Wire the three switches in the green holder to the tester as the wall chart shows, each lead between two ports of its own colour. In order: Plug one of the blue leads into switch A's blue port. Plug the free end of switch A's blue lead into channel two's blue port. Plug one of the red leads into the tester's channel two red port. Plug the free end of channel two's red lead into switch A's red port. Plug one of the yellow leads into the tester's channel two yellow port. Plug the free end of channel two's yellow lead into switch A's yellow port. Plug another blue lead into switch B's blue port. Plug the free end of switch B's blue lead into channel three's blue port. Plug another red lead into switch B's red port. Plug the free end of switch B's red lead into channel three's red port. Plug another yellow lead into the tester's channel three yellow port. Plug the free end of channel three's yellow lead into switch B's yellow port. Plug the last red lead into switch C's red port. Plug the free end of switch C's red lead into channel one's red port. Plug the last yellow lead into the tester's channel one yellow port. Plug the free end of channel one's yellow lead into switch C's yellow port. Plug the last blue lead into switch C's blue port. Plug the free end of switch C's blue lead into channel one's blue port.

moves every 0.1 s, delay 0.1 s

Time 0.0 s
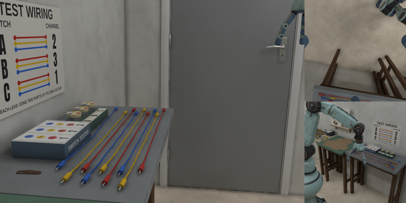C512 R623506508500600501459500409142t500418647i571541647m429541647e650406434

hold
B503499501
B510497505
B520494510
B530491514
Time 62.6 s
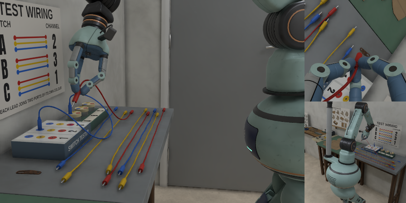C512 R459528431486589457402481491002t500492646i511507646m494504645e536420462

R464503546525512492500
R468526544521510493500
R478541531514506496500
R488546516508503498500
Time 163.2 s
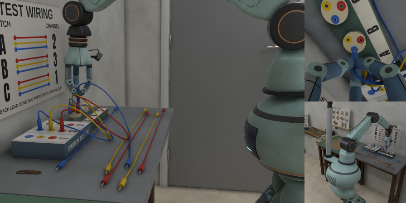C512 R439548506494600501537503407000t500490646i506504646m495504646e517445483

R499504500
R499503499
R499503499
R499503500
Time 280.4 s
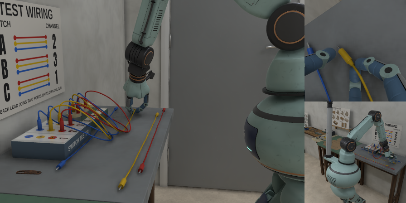C512 R484571542489585551541551424023t500459647i507505646m492504647e524439492

R499499499514498508500
R500499499513498508500
R500499499512498509500
R501500499511499510500
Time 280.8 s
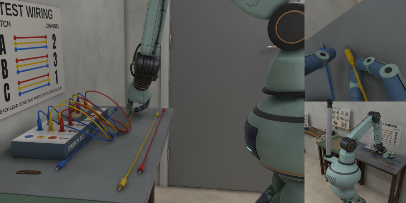C512 R484570542478571567536570438023t500459647i507505647m492504647e520442488

R501500499510499510500
R501500499509499511500
R501500500506499510500
R501501500503500506500
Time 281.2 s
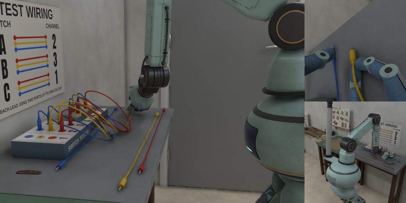C512 R484569542467556576526583450023t500459647i507505647m492504647e516448488

hold
hold
R500500500
Rt500516500
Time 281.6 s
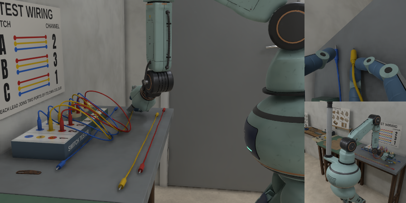C512 R484569542464552577521585452023t500459647i507505647m492504647e515450488

Rt500512502
Rt500512502
Rt500514500
Rt500515498
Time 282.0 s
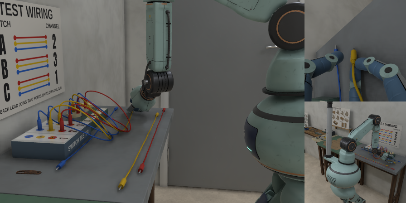C512 R484569542464552577521585452014t500472649i507505647m492504647e514450488

hold
hold
hold
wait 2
R500489500497500499500t500505500i496497500m505497500
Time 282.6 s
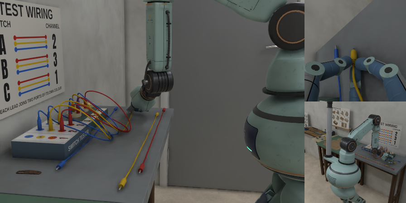C512 R484569542464552577521585452005t500486647i507505647m492504647e515450488

R499477500494500498500
R498464499491500496500t500505500i495497500m506497499
R496456498488500495500t500507499i500500499m502499498
R494454496486500494500t500507497i491495495m510494495
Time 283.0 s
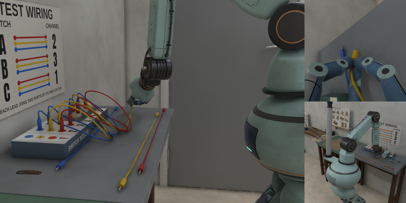C512 R484563542466558574523582447001t500488648i506504648m494504648e522439487

R492457496486501494500t500508496i490494494m512493494
R491459496486501494500m511492494
R488464495486500495500
R485471494488500496500
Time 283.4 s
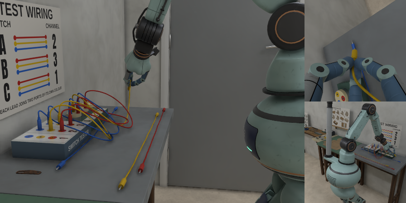C512 R481544540472573562529568433000t500489648i506503648m495503648e539421482

R485476494489500496500
R485477494488500496500
R481478490486500495500
R471478481483500493500
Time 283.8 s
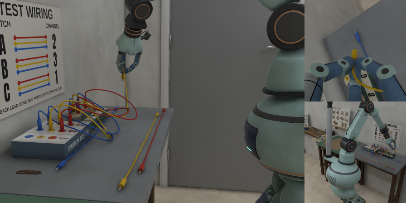C512 R475531537477586546532551420000t500489648i506503648m495503648e545417480

R460481473480500492500
R451489467479500492500
R449501466481500493500
R452516467484500494500
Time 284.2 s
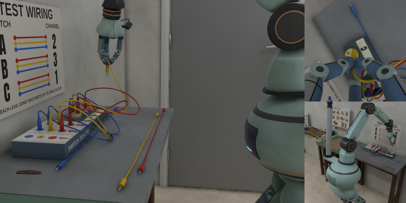C512 R459523526487597521536525410000t500489648i506503648m495503648e538422482

R461528472487500496500
R475538482491500497500
R488540492
R496532497498500500500
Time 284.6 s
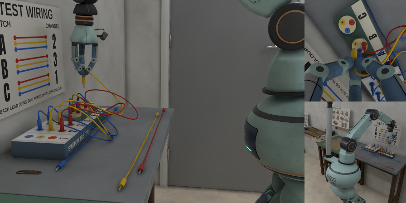C512 R442533514494600503537505407000t500489648i506503648m495502648e522438485

R499521498
R500510499i489494494
hold
hold
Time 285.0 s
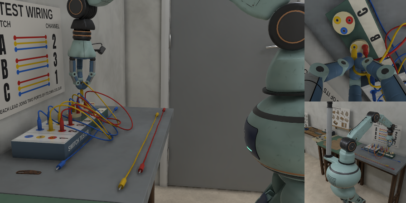C512 R441543513494600501537503407000t500489648i506503648m495502648e519443486

hold
hold
R498504500
R497508499
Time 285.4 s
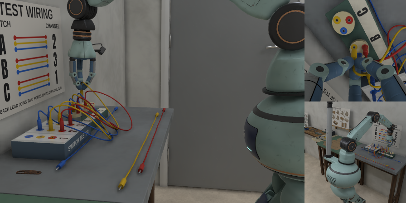C512 R441543513494600501537503407000t500489648i506503648m495502648e519443486

R497508499
R498505500
hold
hold
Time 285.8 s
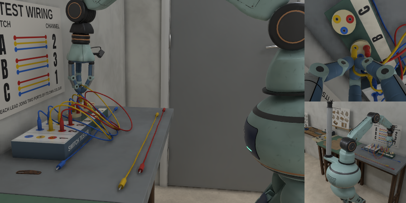C512 R440546513494600501537503407000t500489648i506503648m495502648e517445486

hold
R500501499
R500503498
R500503498
R499503499
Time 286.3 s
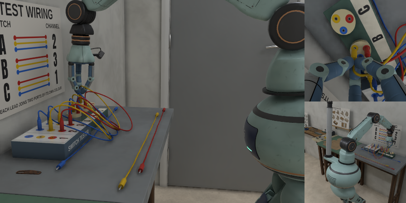C512 R440547512494600501537503407000t500489648i506503648m495502648e517445486

R499502500
R499502500
R500502500
R500503501
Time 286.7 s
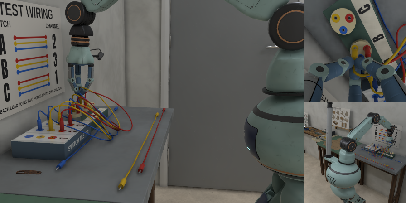C512 R440548512494600501537503407000t500489648i506503648m495502648e517446486

R500503502
R500504502
R500506501
R500509501
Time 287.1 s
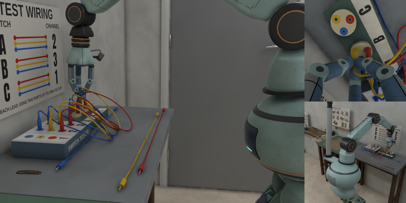C512 R440548513494600501537503407000t500489648i506503648m496502648e516446486

R500511500
R500514499
R500514499
hold
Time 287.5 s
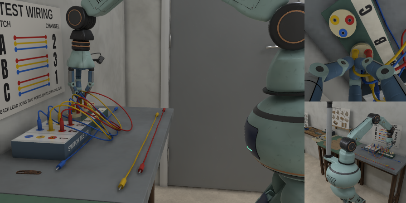C512 R440551513493600501537504407000t500489648i506503648m496502648e516447487

hold
R499501500500500500500
hold
Rt500509496
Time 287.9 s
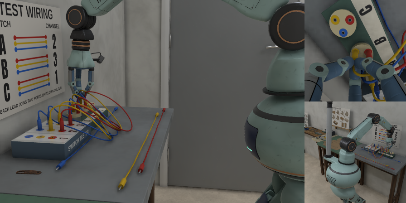C512 R440551513493600501537504407000t500489648i506503648m496502648e516447486

R499502500
R500500500
hold
hold
hold
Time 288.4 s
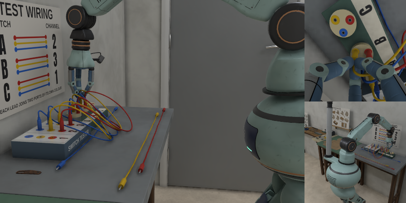C512 R440551513493600501537504407000t500489648i506503648m496502648e516447486

R499501500
R499503500t500507496i492495495m508496495
R500507500500500499500t500501497i500500497m500501497
R500509500t500494499i508505499m491506499
Rt500492499i511507499m488507499
Rt500491500i512507500m487507500
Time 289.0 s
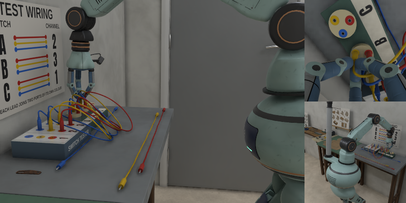C512 R440552513494600501537504407006t500486646i508505646m492505646e516448487

Rt500495500i509505500m492504500
Ri507504501m497502501
Rt500500501i505504501
Rt500501500
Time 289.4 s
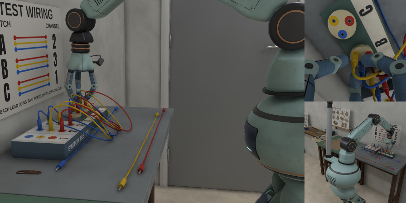C512 R440553513494600501537504407025t500479646i518509646m482510647e515448487

R500499500i503504502
R500495500i502503502
R501490500i500503501
R501481502i498500500
R501470504500501500500i496498499
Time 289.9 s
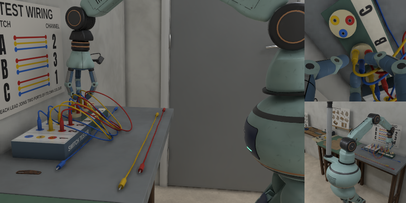C512 R440551513494600501537504407027t500480646i521512647m483510647e516447487

R508459507500503500500
R522453513500506499500
R538460520500510499500i499499500
R551478525500512498500
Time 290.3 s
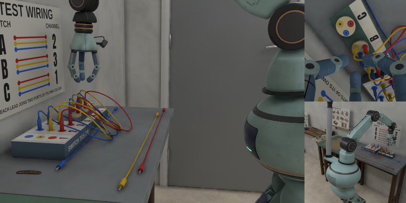C512 R444534516494600502533504406024t500480646i518511647m483510647e523438486

R560492529500513498500
R563500530501513498500
R563505530501513498500
R561511530501512498500
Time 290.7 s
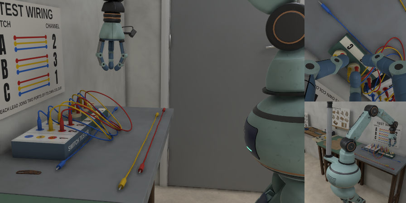C512 R469528528496600503514504401024t500480646i517510647m483510647e537424488

R561517531501512498500
R561522529500511498500
R555531526500509498500
R548543524501508498500
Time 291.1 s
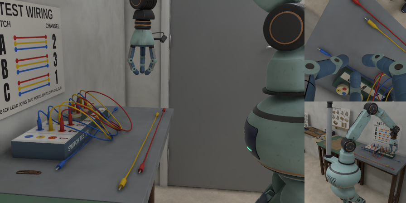C512 R495535541498600504497504400024t500480646i517510647m483510647e547419492

R535550518501507498500
R521551511501504499500
R510543506501502499500
R504531503
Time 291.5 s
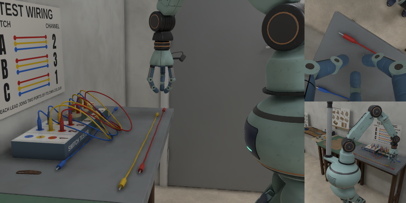C512 R511555548500600504488504401024t500480646i517510647m483510647e545425502

R502519502
hold
R500501500
hold
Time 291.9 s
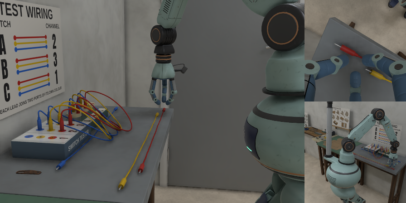C512 R512564550501600505487505401024t500480646i517510647m483510647e542430507

hold
Rt500493500i496497501m504497500
hold
Rt500493500i496497500m505497500
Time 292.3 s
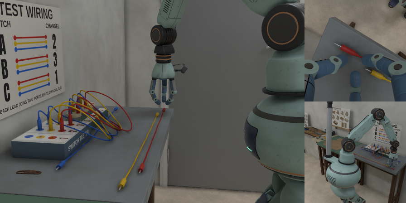C512 R512564549501600505487505401024t500477646i516509647m484509647e542430507

Rt500491500i497498499
Rt500491500i498499499
Rt500490500
Rt500490501
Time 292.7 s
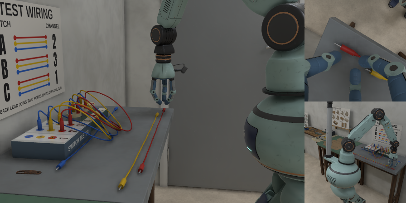C512 R512564549501600505487505401024t500468646i513507647m488507647e542430507

Rt500490500
hold
hold
hold
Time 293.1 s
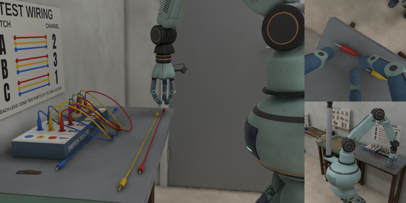C512 R512564549501600505487505401032t500455647i512507647m488507647e542430507

hold
R500509498500501500500
R500518497
R499518498
R499514499
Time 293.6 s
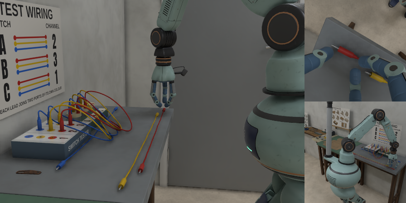C512 R512568549501600505486505401032t500455646i512507647m488507647e540432508

R500509500
R501505500
hold
hold
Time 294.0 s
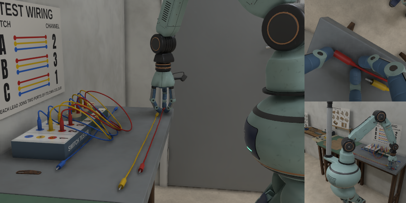C512 R512572549501600505486505401033t500455646i512507647m488507647e538435509

hold
Ri496498500m504498500
Rt500501500
Rt500502500i496498500m504497499
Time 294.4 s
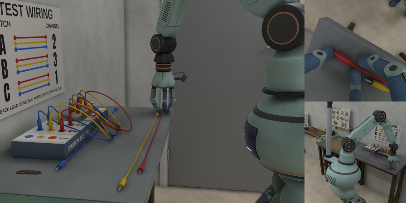C512 R512572549501600505486505401032t500455646i512507647m489507647e538435509

Ri497498499m503498499
Rt500502501i498499500
hold
hold
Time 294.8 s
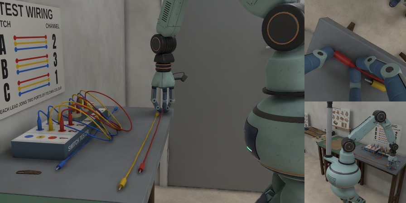C512 R512572549501600505486505401026t500455647i508505647m492505647e539435509

Rt500502500
Rt500502499
Rt500501498
Rt500500498
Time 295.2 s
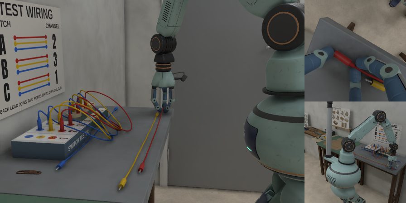C512 R512572549501600505486506401026t500456647i508505647m492505647e539435509

Rt500500498
hold
Rt500501500i497498499
R500499500505501500500t500502502i496498498
